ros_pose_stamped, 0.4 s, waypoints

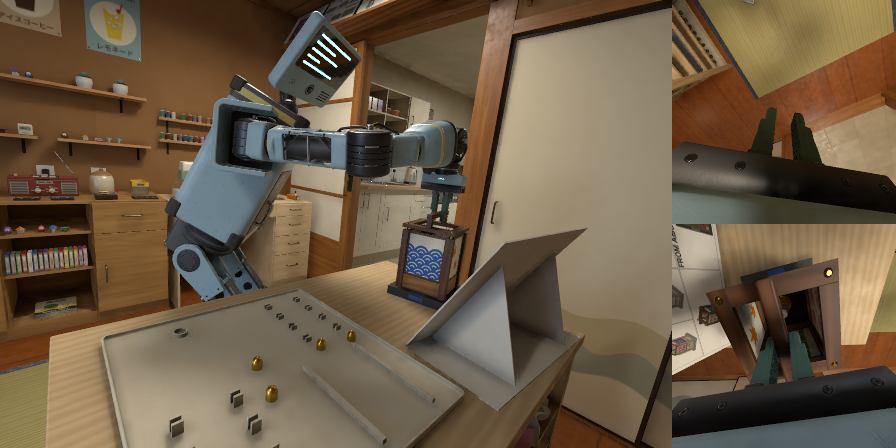R 590 -239 237, 0 1 -100, -78 62 1, 15. L 380 434 239, 0 0 -100, -1 100 0, 20. Base. Camera 265 -1092 360, 4 98 -19, 100 -2 9
right_pose: {position: {x: 0.5899, y: -0.2390, z: 0.2370}, orientation: {x: -0.436, y: 0.900, z: 0.004, w: 0.002}}
right_gripper: {position: 0.0152}
left_pose: {position: {x: 0.3800, y: 0.4336, z: 0.2392}, orientation: {x: 0.004, y: -1.000, z: -0.001, w: 0.000}}
left_gripper: {position: 0.0199}
base: {forward: 0.0000, left: 0.0000, turn_left: 0.000}

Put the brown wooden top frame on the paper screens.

right_pose: {position: {x: 0.5899, y: -0.2390, z: 0.2290}, orientation: {x: -0.440, y: 0.898, z: -0.001, w: -0.002}}
right_gripper: {position: 0.0000}
left_pose: {position: {x: 0.3805, y: 0.4335, z: 0.2394}, orientation: {x: 0.004, y: -1.000, z: -0.001, w: 0.000}}
base: {forward: -0.0003, left: -0.0003, turn_left: 0.000}
